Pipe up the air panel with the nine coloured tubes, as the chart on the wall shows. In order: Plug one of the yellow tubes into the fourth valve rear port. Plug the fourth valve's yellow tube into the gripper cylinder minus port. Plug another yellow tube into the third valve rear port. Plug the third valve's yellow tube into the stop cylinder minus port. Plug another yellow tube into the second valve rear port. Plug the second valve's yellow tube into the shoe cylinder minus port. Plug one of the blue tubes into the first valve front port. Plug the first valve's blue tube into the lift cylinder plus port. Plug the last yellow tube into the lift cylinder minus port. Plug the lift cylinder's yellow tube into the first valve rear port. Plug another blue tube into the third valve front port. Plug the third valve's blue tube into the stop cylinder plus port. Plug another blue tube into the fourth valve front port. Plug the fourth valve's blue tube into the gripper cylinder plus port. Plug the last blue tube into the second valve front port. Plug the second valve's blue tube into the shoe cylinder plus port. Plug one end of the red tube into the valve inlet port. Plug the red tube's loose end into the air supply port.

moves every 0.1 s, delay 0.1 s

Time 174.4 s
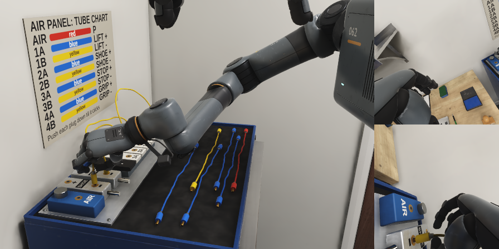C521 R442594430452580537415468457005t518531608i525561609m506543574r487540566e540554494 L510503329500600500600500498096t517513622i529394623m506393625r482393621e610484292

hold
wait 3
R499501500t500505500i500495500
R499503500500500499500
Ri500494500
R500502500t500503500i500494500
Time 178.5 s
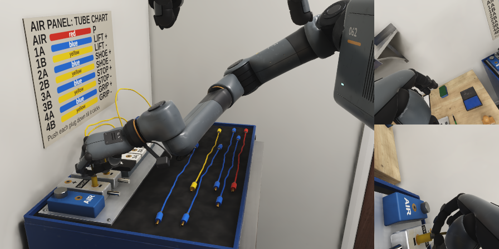C521 R441597430453581536415469457000t515537607i524551609m506545563r486543556e541556493 L510503329500600500600500498096t517513622i529394623m506393625r482393621e610484292

R507495494499500500500t502493501i501511500m500500509r500498507
R509490490498502498500t502492501i501511501m500500507r500498507e498497499
R511485489497504496500t501495500r500499505e495495496
R513477486494506494500i500502500m500500502r500500503e494496493
R517473484491509492500t500500499m500500501e494498490
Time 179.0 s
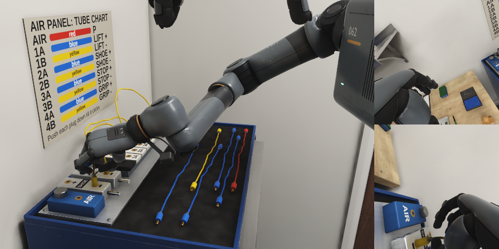C521 R445593427456583534413470461007t517530608i525562609m506544574r487540565e540555493 L510503329500600500600500498096t517513622i529394623m506393625r482393621e610484292

R523481486488513491500e498503490
R527493490486515490500
R530500494484516489500
R531504496482517489500
R532507497482517491500
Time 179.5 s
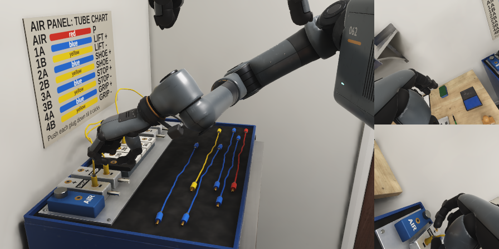C521 R457585419475594522404478486007t518530607i525562609m506544575r487540567e541558488 L510503329500600500600500498096t517513622i529394623m506393625r482393621e610484292

R533507496482517492500
R534507496481517493500e522523501
R533508496480516494500e525523502
R530511497481516495500e528523501
R525516498483515497500
